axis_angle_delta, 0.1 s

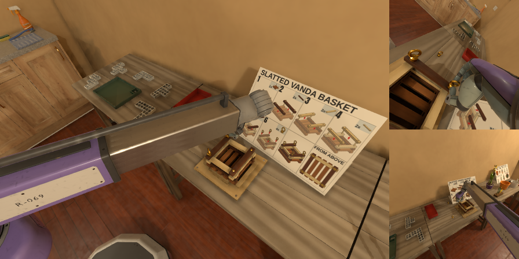R 723 -287 881, 1 -1 -100, 17 99 -1, 2, tips 18 31 104, 19 60 104, 6 36 86, -8 32 78, -18 32 70. Base. Camera 262 -527 1485, 51 45 -73, 54 -83 -14

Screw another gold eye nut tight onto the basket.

position: 0.0 0.1 0.0; rotation: 0.09 0.05 1.00 7.5; gripper: 0.0; thumb: 0.0 0.4 0.0; index: 0.1 -0.2 0.0; middle: 0.0 -0.1 0.0; ring: 0.0 0.0 0.0; little: 0.0 0.0 0.0
base: 0.0 0.0 0.0
